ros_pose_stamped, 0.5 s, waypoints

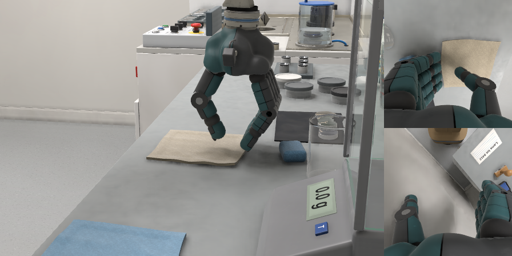R 598 11 1140, 0 0 -100, 0 100 0, 156, tips 0 -96 181, 43 93 184, 14 93 184, -14 93 184, -43 93 184. L 46 742 946, -2 -4 -100, -73 -69 4, 33, tips 0 31 180, 43 -28 183, 14 -28 183, -14 -28 183, -43 -28 183. Camera 789 168 1251, -80 52 -31, 55 84 -1
right_pose: {position: {x: 0.5976, y: 0.0110, z: 1.1396}, orientation: {x: 0.000, y: -1.000, z: 0.001, w: 0.001}}
right_gripper: {position: 0.1564}
right_thumb: {thumb_x: 0.0000, thumb_y: -0.0958, thumb_z: 0.1806}
right_index: {index_x: 0.0427, index_y: 0.0929, index_z: 0.1837}
right_middle: {middle_x: 0.0142, middle_y: 0.0929, middle_z: 0.1837}
right_ring: {ring_x: -0.0142, ring_y: 0.0929, ring_z: 0.1837}
right_little: {little_x: -0.0427, little_y: 0.0929, little_z: 0.1837}
left_pose: {position: {x: 0.0463, y: 0.7415, z: 0.9455}, orientation: {x: 0.918, y: -0.395, z: -0.001, w: 0.023}}
left_gripper: {position: 0.0330}
left_thumb: {thumb_x: 0.0000, thumb_y: 0.0310, thumb_z: 0.1803}
left_index: {index_x: 0.0427, index_y: -0.0278, index_z: 0.1834}
left_middle: {middle_x: 0.0142, middle_y: -0.0278, middle_z: 0.1834}
left_ring: {ring_x: -0.0142, ring_y: -0.0278, ring_z: 0.1834}
left_little: {little_x: -0.0427, little_y: -0.0278, little_z: 0.1834}

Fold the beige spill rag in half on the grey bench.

right_pose: {position: {x: 0.5978, y: 0.0109, z: 1.1396}, orientation: {x: 0.000, y: -1.000, z: 0.001, w: 0.001}}
left_pose: {position: {x: 0.0460, y: 0.7410, z: 0.9279}, orientation: {x: 0.918, y: -0.395, z: -0.002, w: 0.023}}
left_gripper: {position: 0.0328}
left_thumb: {thumb_x: 0.0000, thumb_y: 0.0308, thumb_z: 0.1804}
left_index: {index_x: 0.0427, index_y: -0.0284, index_z: 0.1836}
left_middle: {middle_x: 0.0142, middle_y: -0.0284, middle_z: 0.1836}
left_ring: {ring_x: -0.0142, ring_y: -0.0284, ring_z: 0.1836}
left_little: {little_x: -0.0427, little_y: -0.0284, little_z: 0.1836}
